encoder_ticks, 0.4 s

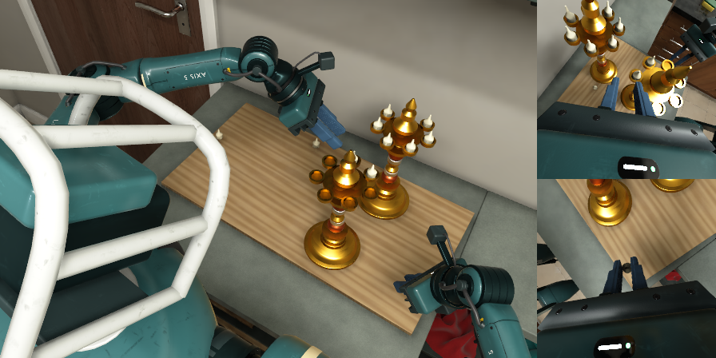R joints 32 72 -38 114 -90 64 -32, 429 -267 114, 24 47 -85, 89 -45 0, 16. L joints 87 25 -76 86 -84 59 -14, 549 -40 277, 22 -67 -71, -95 -31 0, 26. Torso joints 414. Base. Camera -52 -268 927, 53 33 -78, 53 -85 0
2412,2862,1616,3347,1026,2781,1683,16,3036,2334,1188,3022,1096,2717,1885,26,414,0,0,2048

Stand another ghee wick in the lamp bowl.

2607,2715,1610,3304,1053,2990,1702,8,2973,2460,1177,3057,1088,2669,1838,30,417,0,0,2048
